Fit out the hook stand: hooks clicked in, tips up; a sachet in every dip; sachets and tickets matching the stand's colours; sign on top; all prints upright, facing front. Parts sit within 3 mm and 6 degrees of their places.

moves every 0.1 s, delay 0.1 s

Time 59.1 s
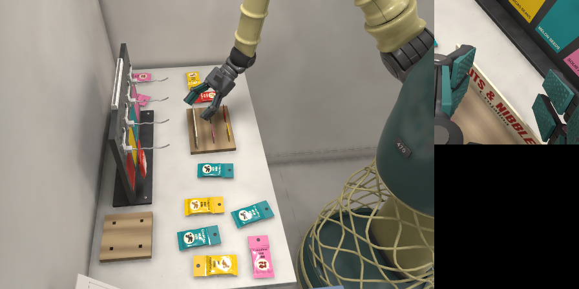C549 R486706480440564453430486570074e550553495

R513509563516487485500e496499486
R512509563517488486500
R512511563518488487500
R512513562518489487500
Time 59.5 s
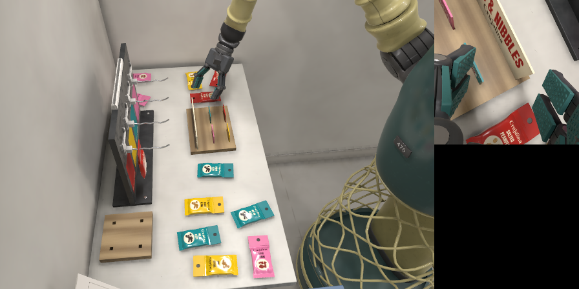C549 R493711511467587463414488549074e545555487

R512513562518489488500
R512513562518489488500e472529477
R513513561518489488500e473532481
R512513559518489489500e473534483
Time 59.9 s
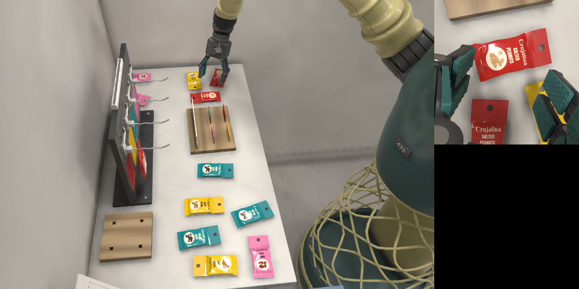C549 R498716535486597480406493533074e534567478

R510510550515491491500e476531486
R507507537512493493500e482525490
R504504522508496496500e490516493
R501501509504498498500e495508496
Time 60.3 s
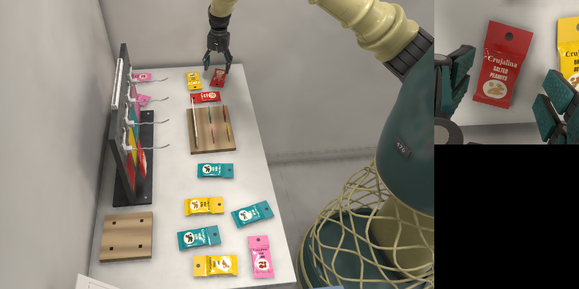C549 R502721555499600499402500520074e526577474

hold
hold
hold
R503513499
